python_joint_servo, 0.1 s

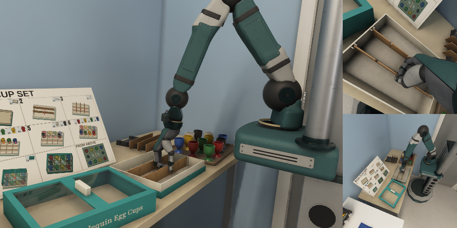R joints -26 26 135 13 33, 345 173 28, -53 11 -84, 84 -8 -54, 0, tips 18 49 121, 22 58 105, 5 63 109. Torso joints 618. Base. Camera -95 908 354, 52 -84 -16, -84 -53 6
arm.servo_j([-0.453, 0.460, 2.365, 0.225, 0.583])
arm.gripper.move(0.000)
arm.move_thumb(0.018, 0.049, 0.121)
arm.move_index(0.022, 0.058, 0.105)
arm.move_middle(0.005, 0.063, 0.109)
torso.move(0.618)
base.move(0.000, 0.000, 0.000)

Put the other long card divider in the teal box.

arm.servo_j([-0.447, 0.467, 2.352, 0.221, 0.648])
arm.move_thumb(0.020, 0.063, 0.113)
arm.move_index(0.022, 0.056, 0.105)
arm.move_middle(0.005, 0.060, 0.109)
